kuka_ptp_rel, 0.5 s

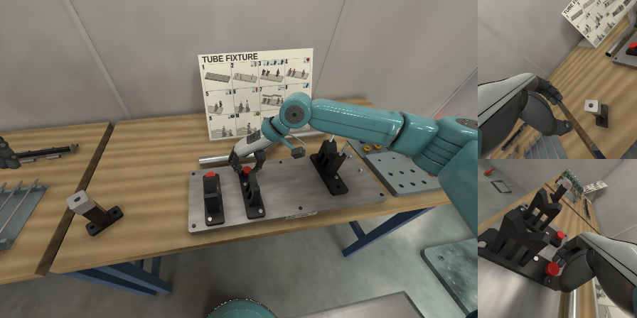R joints 82 42 -82 101 92 -56 -25, 484 -96 915, 0 -1 -100, 20 98 -1, 32, tips 15 23 124, 21 71 125, 4 69 125. L joints 143 93 -108 131 88 -79 30, 396 360 1098, 0 0 -100, -98 17 0, 47, tips 15 -16 125, 24 -77 126, 6 -78 125. Torso joints 285. Base. Camera 154 -13 1338, 66 -11 -75, -17 -99 0

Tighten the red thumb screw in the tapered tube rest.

R: PTP_REL {A1 2.47, A2 -18.92, A3 1.86, A4 -30.36, A5 17.24, A6 -35.12, A7 -62.13}
R: GRIP(23.8)
R: SET_thumb({thumb_x -0.1, thumb_y 5.2, thumb_z 0.0})
R: SET_index({index_x 0.2, index_y -4.3, index_z 0.0})
R: SET_middle({middle_x 0.0, middle_y -3.8, middle_z 0.5})
L: PTP_REL {A1 0.08, A2 0.06, A3 0.09, A4 0.09, A5 0.06, A6 -0.12, A7 0.02}
L: GRIP(47.3)
